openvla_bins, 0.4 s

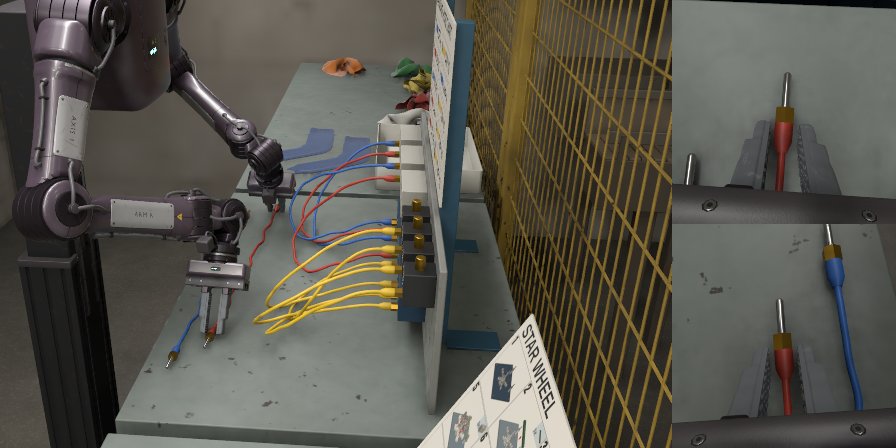R -229 191 1388, -9 98 -15, -99 -7 12, 20. L -152 -44 1906, 6 54 84, 99 7 -11, 20. Base. Camera 771, 2 -91 -42

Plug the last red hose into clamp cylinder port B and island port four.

128 130 128 128 128 129 47 128 130 130 128 128 128 47 128 128 128
